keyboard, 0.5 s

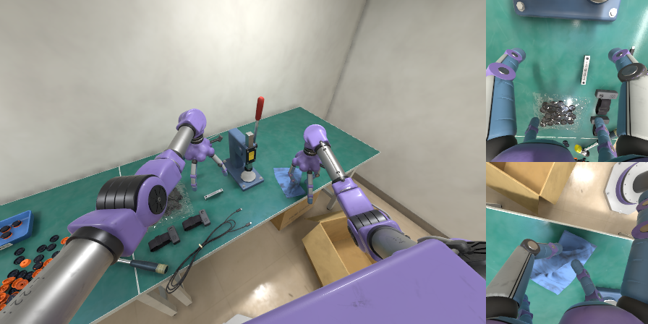R 298 713 605, -1 100 -9, -100 -1 1, 32, tips 0 -26 179, 146 0 158, 0 26 179, -146 0 158. L -193 636 608, 0 100 0, 98 0 -19, 195, tips 0 110 179, 110 0 179, 0 -110 179, -110 0 179. Camera 784, 0 69 72, 100 0 0

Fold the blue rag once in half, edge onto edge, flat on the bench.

R> a10 f23 s25 k3 q14 l1 x1
